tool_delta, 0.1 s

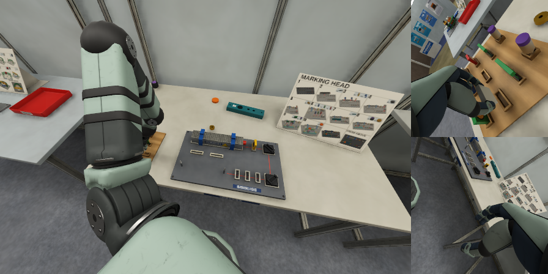R 543 470 -182, 0 100 0, -26 0 97, 51, tips 12 8 104, 20 71 105, 5 71 105, -8 34 56. L -306 576 396, 0 100 0, 97 0 -23, 19, tips 13 -16 104, 13 -60 105, 6 -36 54, -8 -35 48. Base. Head 40 52. Camera 653, 0 78 62, 100 0 0

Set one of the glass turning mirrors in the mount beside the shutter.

R502502498500500500501t500499500i500500500m500500500r500500500 L501497501500500500485t501485497i501514497m500499499r500500500 B504489486
